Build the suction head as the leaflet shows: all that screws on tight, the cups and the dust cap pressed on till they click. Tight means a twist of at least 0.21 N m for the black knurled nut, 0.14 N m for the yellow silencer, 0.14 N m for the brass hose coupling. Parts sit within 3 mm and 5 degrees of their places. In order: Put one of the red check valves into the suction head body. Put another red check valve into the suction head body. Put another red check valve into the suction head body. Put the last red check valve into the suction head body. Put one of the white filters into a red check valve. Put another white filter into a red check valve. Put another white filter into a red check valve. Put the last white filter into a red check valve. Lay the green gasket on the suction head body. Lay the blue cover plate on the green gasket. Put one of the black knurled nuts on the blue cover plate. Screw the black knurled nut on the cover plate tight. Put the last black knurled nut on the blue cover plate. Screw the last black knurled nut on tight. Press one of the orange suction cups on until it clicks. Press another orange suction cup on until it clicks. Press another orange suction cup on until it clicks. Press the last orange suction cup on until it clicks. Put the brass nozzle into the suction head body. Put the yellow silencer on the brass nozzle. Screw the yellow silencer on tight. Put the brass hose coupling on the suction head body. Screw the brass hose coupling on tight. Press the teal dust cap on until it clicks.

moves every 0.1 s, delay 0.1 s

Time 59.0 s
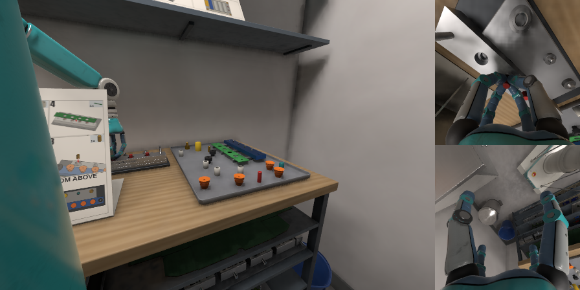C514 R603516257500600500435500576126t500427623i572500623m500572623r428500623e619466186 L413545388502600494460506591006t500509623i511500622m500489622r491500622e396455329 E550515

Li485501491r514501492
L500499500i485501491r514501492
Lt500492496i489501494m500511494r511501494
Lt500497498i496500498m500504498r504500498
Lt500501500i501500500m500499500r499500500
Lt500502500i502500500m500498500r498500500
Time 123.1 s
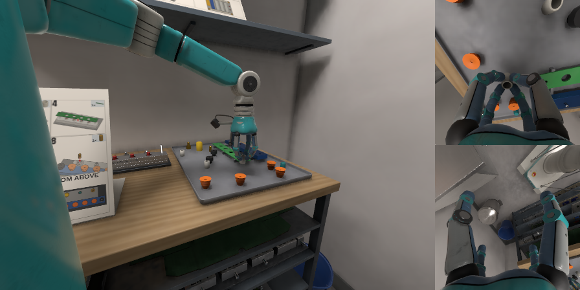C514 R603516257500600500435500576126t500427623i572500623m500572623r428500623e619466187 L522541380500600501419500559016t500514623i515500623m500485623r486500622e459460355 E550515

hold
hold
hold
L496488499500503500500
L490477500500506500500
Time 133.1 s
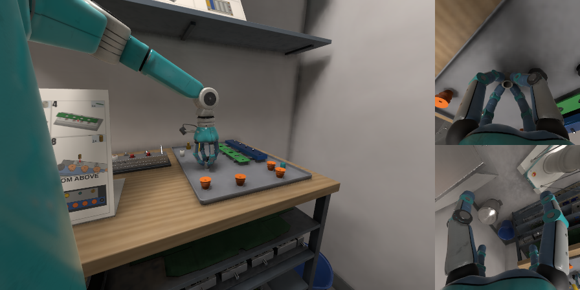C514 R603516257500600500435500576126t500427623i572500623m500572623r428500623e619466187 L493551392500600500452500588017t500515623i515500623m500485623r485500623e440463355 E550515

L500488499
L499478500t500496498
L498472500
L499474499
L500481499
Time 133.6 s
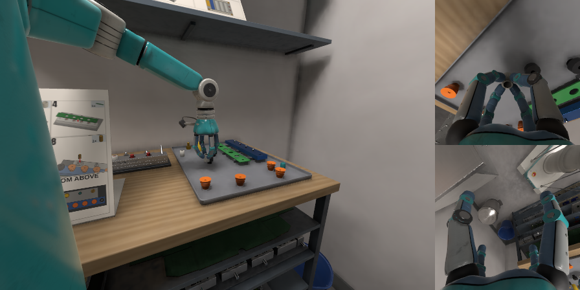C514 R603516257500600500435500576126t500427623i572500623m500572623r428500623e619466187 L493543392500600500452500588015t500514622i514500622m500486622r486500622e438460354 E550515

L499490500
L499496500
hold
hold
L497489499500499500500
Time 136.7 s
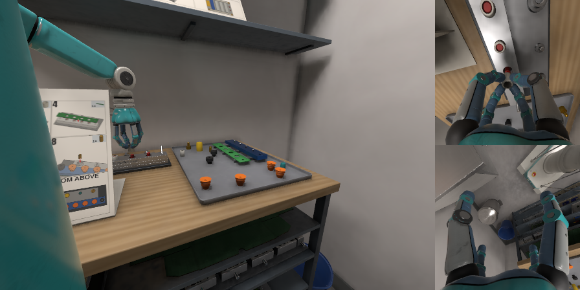C514 R603516257500600500435500576126t500427623i572500623m500572623r428500623e619466187 L426537393500600500420500559015t500514622i514500622m500486622r486500622e399454332 E550515

L500511500i492499497r507499497
L499510500i492499497r508499497
L499509499i493499496r508499496
L500507499i493498496r508498496
Li493498496r508498496
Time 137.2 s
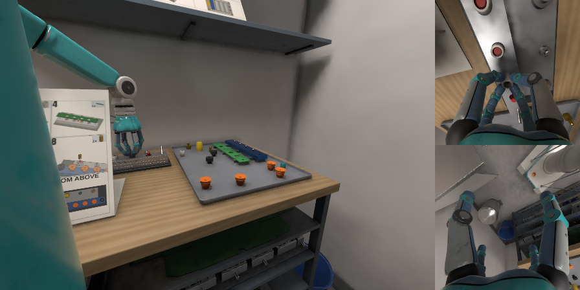C514 R603516257500600500435500576126t500427623i572500623m500572623r428500623e619466187 L426543393500600500420500559015t500514622i514500622m500486622r486500622e401455334 E550515

Li493498497r508498496
Li493498497r508498496
Li493498497r508498496
Lt500498499i496499498m500503498r504499498
Lt500499500i499500500m500501500r500500501
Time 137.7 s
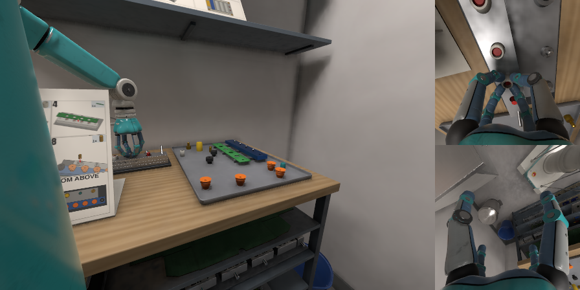C514 R603516257500600500435500576126t500427623i572500623m500572623r428500623e619466187 L426544393500600500420500559015t500514622i514500622m500486622r486500622e401455334 E550515

Lt500502500i501500500m500499500r499500500
Lt500503500i503500500m500497500r497500500
Lt500504500i504500500m500496500r496500500
Lt500505500i505500500m500495500r494500500
Li505500500m500495500
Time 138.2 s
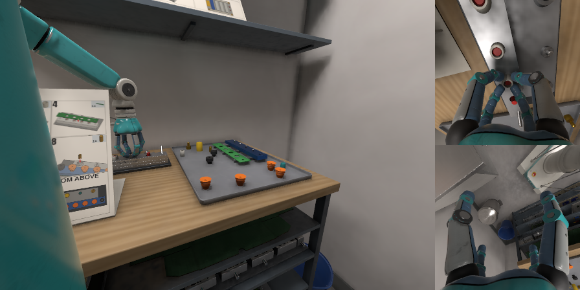C514 R603516257500600500435500576126t500427623i572500623m500572623r428500623e619466187 L426544393500600500420500559021t500518623i517500622m500483622r483500623e401455334 E550515

Lt500503500i504500501m500496501r496500500
hold
hold
hold
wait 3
L499489500
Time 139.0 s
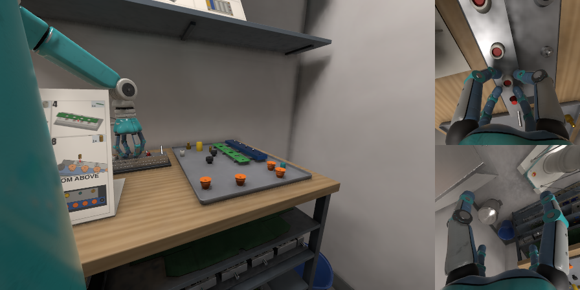C514 R603516257500600500435500576126t500427623i572500623m500572623r428500623e619466187 L426544393500600500420500559031t500522623i522500623m500478623r477500623e401455334 E550515

L500479500
L501468501500497500500
L504461503500493500500t500504500i504500500m500496500r496500500
L509465507500492500500
L514476512500494500500
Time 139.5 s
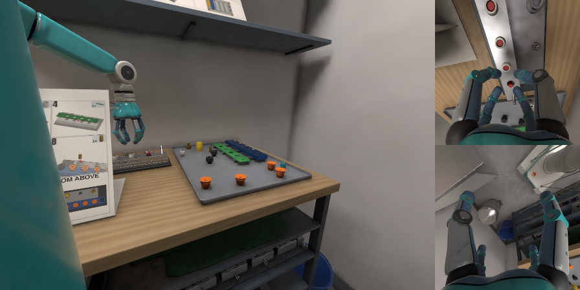C514 R603516257500600500435500576126t500427623i572500623m500572623r428500623e619466187 L428530394501600501416500554035t500524623i524500623m500476623r476500623e398454331 E550515

L521493518500494500500
L525507520499493500500
L519512516499494500500
L511511509500496500500
L504506503
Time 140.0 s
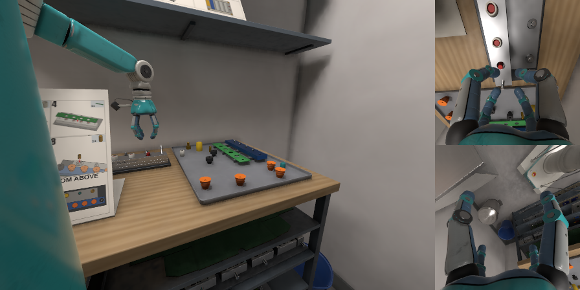C514 R603516257500600500435500576126t500427623i572500623m500572623r428500623e619466186 L438530403500600500410500544039t500526623i526500623m500474623r474500623e408454339 E550515

hold
hold
hold
B504500500
B516500500
B530500499
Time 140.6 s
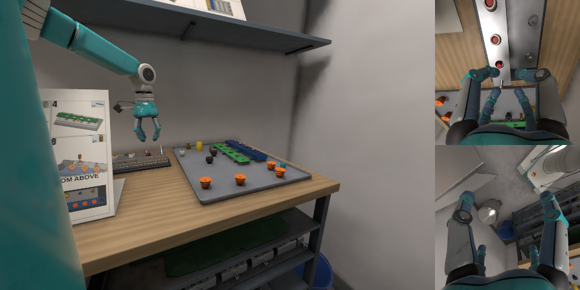C514 R603516257500600500435500576126t500427623i572500623m500572623r428500623e620467187 L439532404500600500410500543039t500526623i526500623m500474623r474500623e410455341 E550515

B542500499
B548500498
R500499500 B548500498
B541500498
B529500498
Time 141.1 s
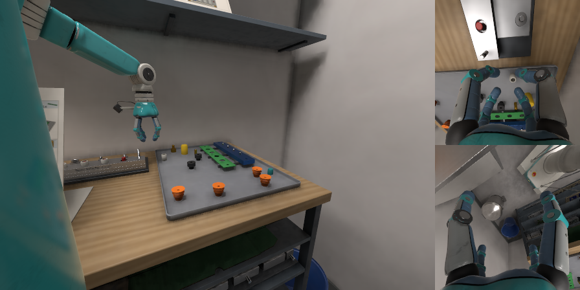C514 R603517257500600500435500576126t500427623i572500623m500572623r428500623e619466186 L439532404500600500410500543039t500526623i526500623m500474623r474500623e409455341 E550515

B514500498
hold
hold
hold
hold
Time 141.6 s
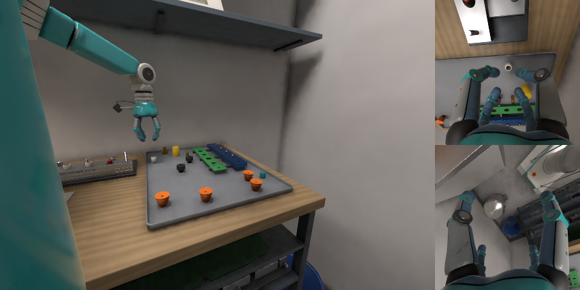C514 R603516257500600500435500576126t500427623i572500623m500572623r428500623e620466187 L438531404500600500410500543039t500526623i526500623m500474623r474500623e410455341 E550515

hold
hold
L500504500500499500500
R500499500 L502510502500497500500
L503516502500496500500
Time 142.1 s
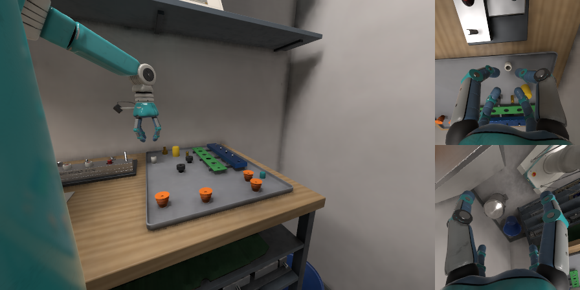C514 R603516257500600500435500576126t500427623i572500623m500572623r428500623e620467187 L439533404500600500410500543039t500526623i526500623m500474623r474500623e410455342 E550515

L501519501500495500500
L500515501
L500509501501498500500
L500503500
L500500499
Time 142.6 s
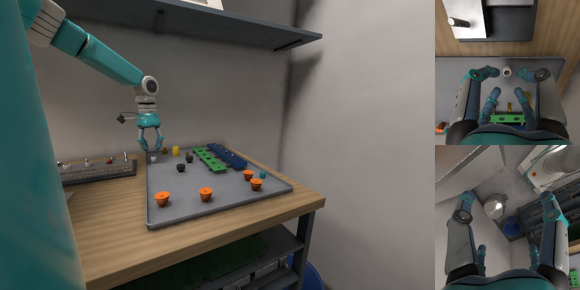C514 R603517257500600500435500576126t500427623i572500623m500572623r428500623e619467187 L440541405500600500407500537039t500526623i526500623m500474623r474500623e413457344 E550515

hold
hold
hold
hold
hold
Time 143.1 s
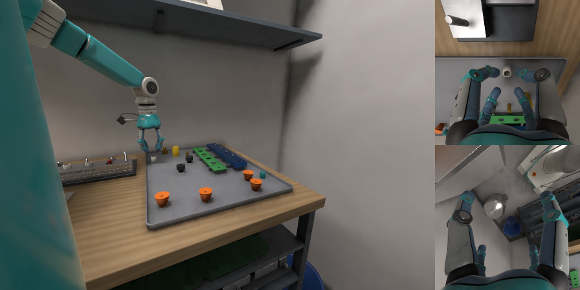C514 R603517257500600500435500576126t500427623i572500623m500572623r428500623e619467187 L440542405500600501407500537039t500526623i526500623m500474623r474500623e413457344 E550515

L500497500
hold
L500498500
hold
hold
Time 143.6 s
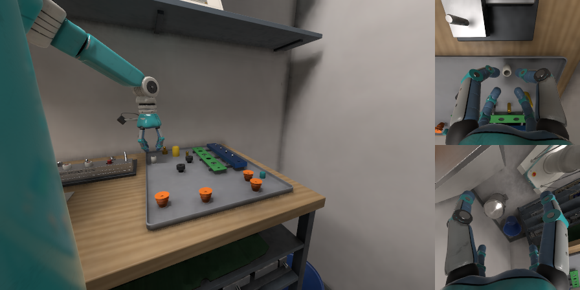C514 R603517257500600500435500576126t500427623i572500623m500572623r428500623e619467187 L440541405500600501407500537039t500526623i526500623m500474623r474500623e413457344 E550515

L499505499t500496500i495500500m500505500r505500500
L500512499
L500515499i495500500m500505500
L500515499t500500501i498500499m500502499r501500499
L500513499t500496499i493500498m500507498r506500498
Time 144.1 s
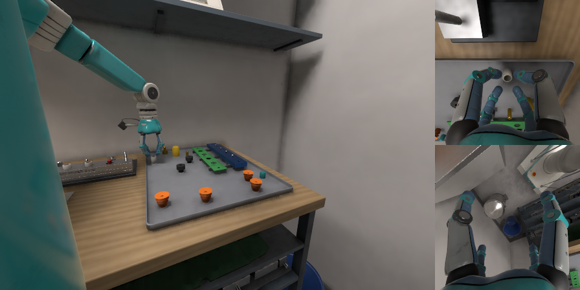C514 R603517257500600500435500576126t500427623i572500623m500572623r428500623e619467187 L440547405500600501407500536030t500522623i521500623m500479623r478500623e415459345 E550515

L499509499t500498500i499500500m500501500r502500500
L499504499t500498499i496500499m500503499r503500499
L500501499t500500501i502500501m500498501r499500501
Lt500498499i497500499m500503499r503500499
Lt500495498i493500497m500507497r506500497
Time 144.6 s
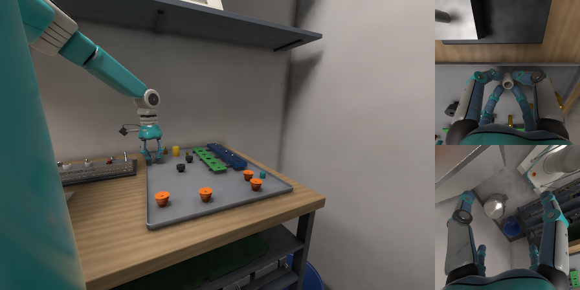C514 R603517257500600500435500576126t500427623i572500623m500572623r428500623e619467187 L440551404500600501407500537025t500520623i518500622m500481622r481500622e416460346 E550515

L499498500t500499500i498500500m500501500r501500500
Lt500497499i496500498m500504498r504500499
Li496500498m500503499
Lt500497499i495500498m500504498r505500498
hold
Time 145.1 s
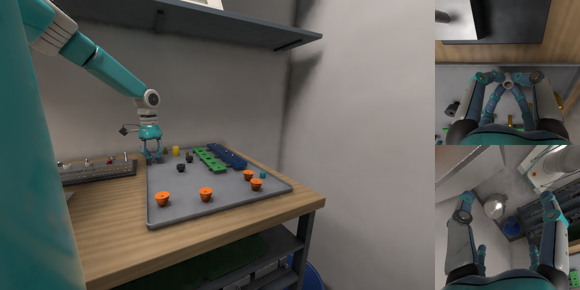C514 R603517257500600500435500576126t500427623i572500623m500572623r428500623e619467187 L440551405500600501407500537017t500517621i514500621m500486621r484500621e416460346 E550515

L500494499m500503499
L499487499
R499498499 L499478500
L499472500
L500474499
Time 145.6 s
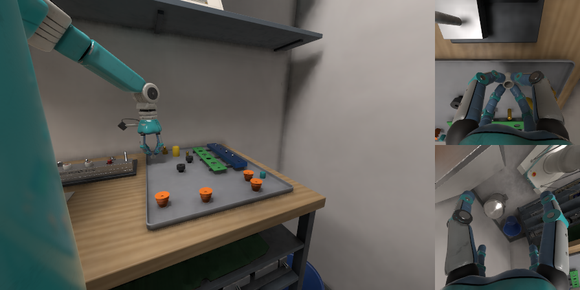C514 R603517257500600500435500576126t500427623i572500623m500572623r428500623e619467187 L440545405500600501407500537017t500516622i514500621m500486621r484500621e414459345 E550515

L499481499
L499490500
L499496500
hold
hold
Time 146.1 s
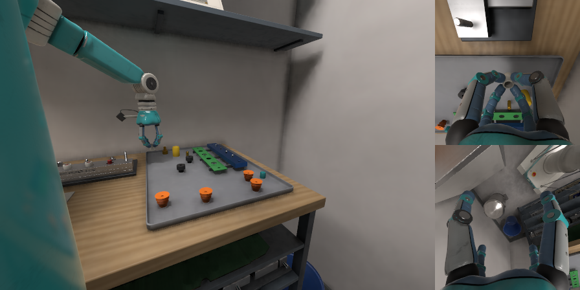C514 R603517257500600500435500576126t500427623i572500623m500572623r428500623e619467187 L440539405500600501407500537017t500516622i514500621m500486621r484500621e412457343 E550515

hold
L498489497500498500500
L494478493500496500500
L485472484500495501500
L475471475500493501500
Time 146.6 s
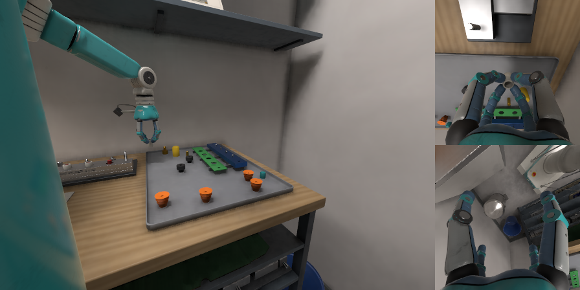C514 R603517257500600500435500576126t500427623i572500623m500572623r428500623e619467186 L438533402500600501406500533017t500516622i514500621m500486621r484500621e410456341 E550515

L469478468501492501500
L466487464501492501500e464499463
L467495465500493501500e469503465
L470501469500494501500
L476512475500494501500
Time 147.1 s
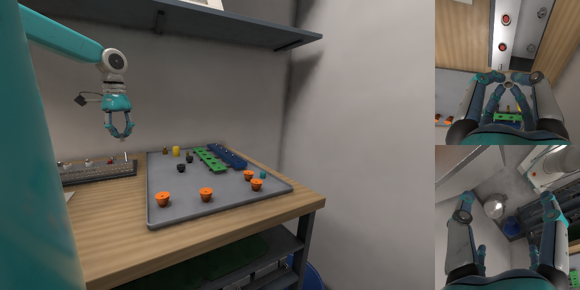C514 R603517257500600500435500576126t500427623i572500623m500572623r428500623e619467187 L422526385498600502402497519017t500516622i514500621m500486621r484500621e392454323 E550515

R500498499 L484521482500494501500
L491522491500496500500
L496517497500497500500
L499508499
hold
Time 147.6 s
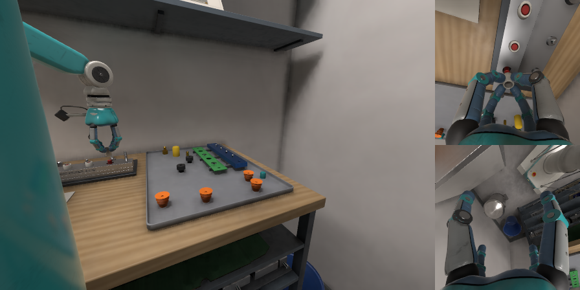C514 R603517257500600500435500576126t500427623i572500623m500572623r428500623e619467186 L415536378496600502401496511017t500516622i514500621m500486621r484500621e388453317 E550515

hold
L500505499
L500512499
L500513500
L500511500
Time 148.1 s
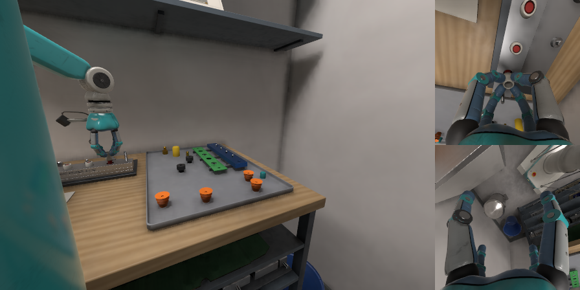C514 R603517257500600500435500576126t500427623i572500623m500572623r428500623e619467186 L415540378496600502401496511017t500516622i514500621m500486621r484500621e389453318 E550515

L499510499
L499509499
L500505500t500497499
hold
Lr504501499
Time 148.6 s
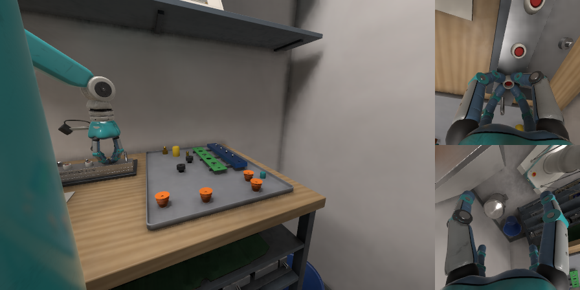C514 R603517257500600500435500576126t500427623i572500623m500572623r428500623e619467186 L416545378496600502401496511016t500516622i514500621m500486621r484500621e390454321 E550515

Lt500498499r504501499
Li497500499m500502499r503500499
Lt500499500i499500500m500501500r501500500
Lt500501500i501500500m500499500r499500500
Lt500502500i502500500m500498500r498500500
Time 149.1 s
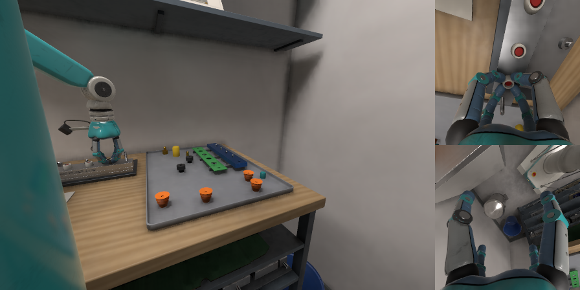C514 R603517257500600500435500576126t500427623i572500623m500572623r428500623e619467186 L415545378496600502401496511017t500516622i514500621m500486621r484500622e390454321 E550515

Lt500503500i503500500m500496500r497500500
Lt500504500i504500500m500496500r496500500
Li505500501m500495501
Lt500503501i506500501m500495502r496500501
Lt500503501i505500501m500495502
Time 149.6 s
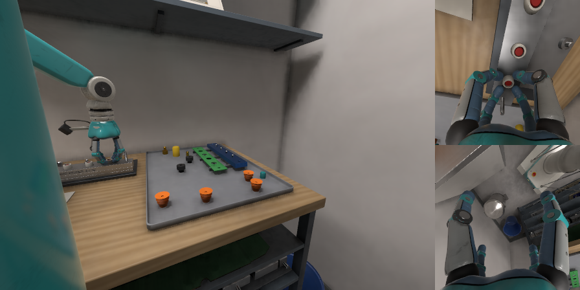C514 R603517257500600500435500576126t500427623i572500623m500572623r428500623e619467186 L415545378496600502401496511027t500521622i519500622m500481621r480500622e390454321 E550515

Lr497500501
Li502500501
hold
hold
L499489500m500499500
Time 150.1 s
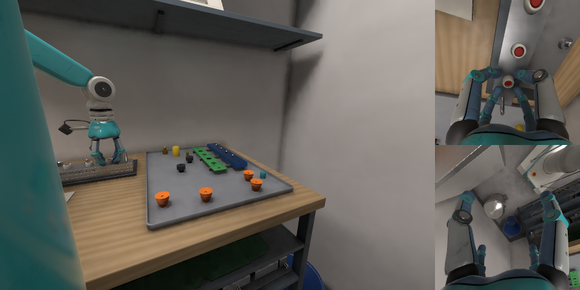C514 R603517257500600500435500576126t500427623i572500623m500572623r428500623e619467186 L415545378496600502401496511033t500524623i524500623m500477623r477500623e390454321 E550515

L500479500t500503500i503500500m500496500r497500500
L503467500500501500500e493502490
L507460502500503500500t500504500i504500500m500496500r496500500
L514465506500503499500t500503500i504500500m500496500r496500500
L522474510499503499500t500504500i504500500m500496500r495500500
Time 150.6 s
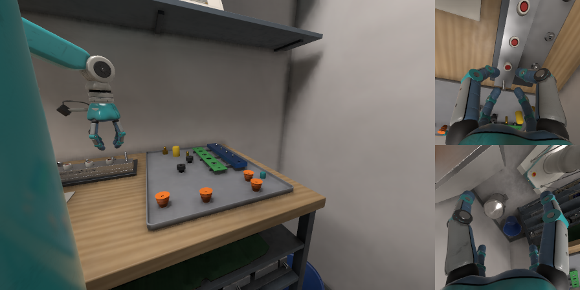C514 R603517257500600500435500576126t500427623i572500623m500572623r428500623e619467187 L418530379497600502401496514041t500527623i527500623m500473623r473500623e388454317 E550515

L534486516499503500500t500504500i505500500m500495500r495500500
L544495520499504500500t500504500i504500500m500496500r496500500
L548498522500504499500t500505500i506500500m500494500r495500500
L548498522500504499500i504500500m500496500
L548499522500504499500t500506500i506500500m500494500r494500500
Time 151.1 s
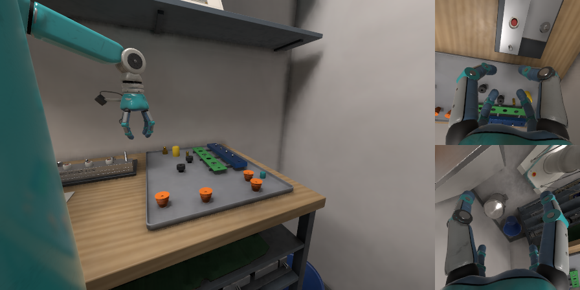C514 R603517257500600500435500576126t500427623i572500623m500572623r428500623e619467186 L439525389498600501402498521054t500534623i534500623m500466623r467500623e398453330 E550515

L549499522500504499500t500504500i504500500m500496500
L549499522500504499500t500506500i507500500m500493500r493500500
L549498522500504500500t500504500i504500500m500496500r496500500
L548498522500504500500t500507500i507500500m500493500r493500500e547503523
L548500521500504499500t500504500i504500500m500496500r496500500e549504520
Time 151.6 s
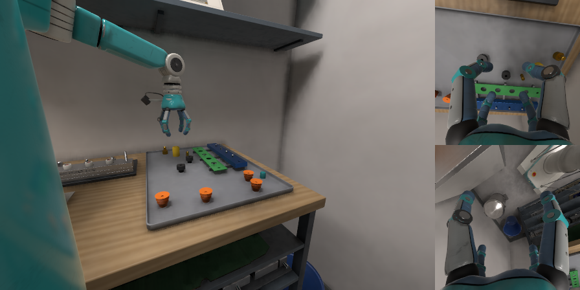C514 R603517257500600500435500576126t500427623i572500623m500572623r428500623e619467186 L466526402498600500404498528068t500541623i541500623m500459623r460500623e419455347 E550515

L547506521500504499500t500507500i507500500m500493500r493500500e550510517
L543517519500504499500t500503500i504500500m500496500r496500500e549518515
L534528516500504499500t500507500i508500500m500492500r492500500e542522510
L523534511500503499500e533524507
L512529506501502499500
